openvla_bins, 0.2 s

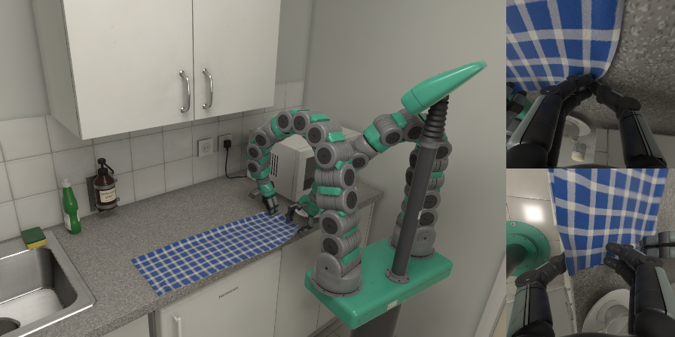R 172 227 1590, -46 72 51, -59 -68 43, 47, tips 0 -35 145, 12 30 147, -12 27 146. L 80 187 1694, 25 88 41, -51 -24 83, 0, tips 0 6 146, 12 -6 147, -12 -4 147. Camera 870, 5 -91 -40

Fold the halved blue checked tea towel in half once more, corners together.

129 130 127 128 128 128 77 128 130 128 128 126 128 128 126 128 128 128 128 128 128 128 0 128 128 128 128 128 128 128 128 128
